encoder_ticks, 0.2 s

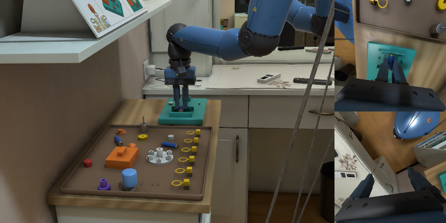R joints 35 -6 118 0 -112 -35, 334 -391 156, 0 0 -100, 0 100 0, 94. L joints -25 12 79 0 -91 -45, 471 33 57, 0 0 -100, 94 33 0, 16. Torso joints 845. Base. Camera -92 1110 481, 47 -81 -34, -87 -48 -5
2442,1982,3390,2048,771,1654,94,1763,2187,2944,2048,1012,1531,16,845,0,0,2048

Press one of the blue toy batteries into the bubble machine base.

2441,1982,3391,2048,771,1655,94,1763,2186,2951,2048,1006,1530,28,845,0,0,2048
